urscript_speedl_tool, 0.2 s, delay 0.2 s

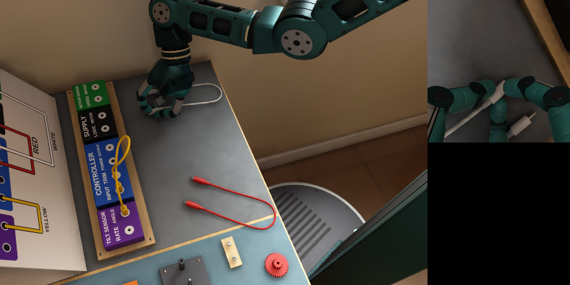R -90 739 538, -37 93 -8, -66 -19 73, 11, tips 0 -13 152, 13 7 152, -12 7 152. Base. Camera 757, 5 85 52, 100 -6 0

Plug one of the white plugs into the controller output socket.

speedl(in_tool([0.016, 0.011, -0.046, 0.00, 0.00, 0.00]), a=5)
rq_move(255)
set_thumb([0.000, 0.006, -0.005])
set_index([-0.011, -0.005, -0.005])
set_middle([0.006, -0.010, -0.006])
set_base([0.000, 0.000, 0.00])
